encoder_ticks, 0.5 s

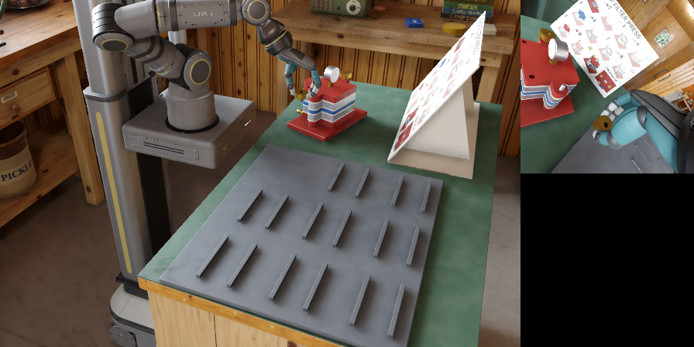R joints -67 -58 -54 130 -57 57 23, 388 -45 153, 0 -1 -100, 99 17 0, 23, tips 13 22 104, 17 57 105, 3 58 105. Torso joints 489. Base. Camera 728 -1112 657, -32 77 -55, 92 38 -1
1284,1392,1430,3532,1396,2698,2311,23,13,22,104,17,57,105,3,58,105,489,0,0,2048

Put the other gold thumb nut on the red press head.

1196,1451,1483,3525,1443,2690,2363,8,14,37,100,17,47,102,4,52,103,489,0,0,2048
